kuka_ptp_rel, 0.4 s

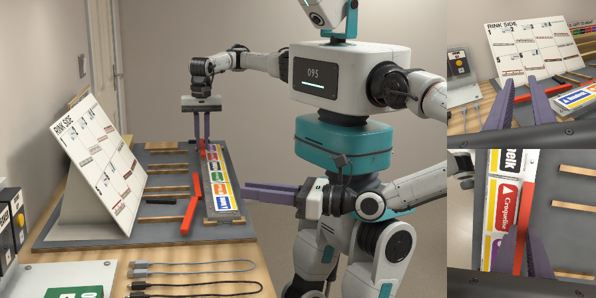R joints 85 87 -84 129 -90 91 -26, 322 -361 68, 0 0 -100, 93 -36 0, 16. L joints 0 83 -36 119 -133 -28 15, 465 213 130, 70 -72 0, -72 -70 0, 24. Torso joints 399. Base. Camera 972 1128 531, -42 -86 -28, -90 44 -1

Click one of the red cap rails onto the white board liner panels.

R: PTP_REL {A1 -1.01, A2 0.10, A3 -0.64, A4 0.05, A5 -1.09, A6 -1.25, A7 -0.04}
R: GRIP(0.1)
L: PTP_REL {A1 -0.03, A2 0.02, A3 0.02, A4 0.03, A5 0.05, A6 0.01, A7 -0.05}
